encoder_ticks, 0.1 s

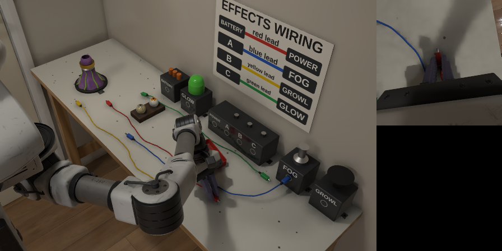R joints 73 105 -101 122 -103 95 138, 639 -213 18, 0 -50 -87, -100 0 0, 12. Torso joints 505. Base. Camera 130 -705 923, 48 57 -67, 76 -65 -1
2884,3241,900,3435,872,3131,3616,12,505,0,0,2048

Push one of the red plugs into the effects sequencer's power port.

2885,3242,901,3438,874,3132,3617,0,505,0,0,2048
